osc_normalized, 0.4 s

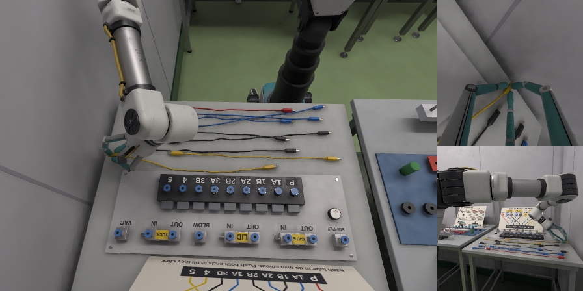R 482 -683 37, -8 -74 -67, -91 -23 35, 10, tips 0 -12 199, 7 4 198, -12 8 199. Base. Camera 762 -381 654, -43 0 -90, 3 100 -1

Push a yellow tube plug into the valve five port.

[0.019, 0.092, 0.084, 0.212, -0.148, -0.124, 1.00, 0.000, 0.000, 0.000, 0.000, 0.000, 0.000, 0.000, 0.000, 0.000, 0.000, 0.000, 0.000]
